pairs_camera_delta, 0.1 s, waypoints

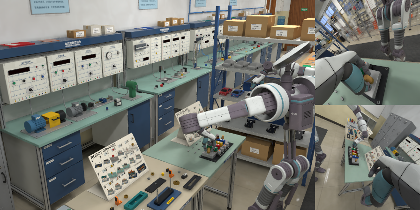R 883 -111 2634, 0 94 34, -93 12 -34, 22, tips 24 29 133, 25 88 135, 9 54 92. L 402 347 2301, 0 95 33, -98 5 -17, 12, tips 16 -34 153, 29 -77 155, 9 -56 87. Base. Camera 1169, 0 -94 -34

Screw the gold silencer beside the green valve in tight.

R: position x=+0 y=+0 z=+1 rotation rx=-0.1 ry=+0.0 rz=-0.2 grip=+1 thumb thumb_x=+0 thumb_y=+0 thumb_z=+0 index index_x=+0 index_y=+0 index_z=+0 middle middle_x=+0 middle_y=-1 middle_z=+0 | L: position x=+0 y=-1 z=+0 rotation rx=+0.3 ry=+0.2 rz=+0.0 grip=-6 thumb thumb_x=+6 thumb_y=-6 thumb_z=-1 index index_x=-5 index_y=+6 index_z=-1 middle middle_x=+0 middle_y=+0 middle_z=+0 | base forward=+0 left=+0 turn_left=+0.0
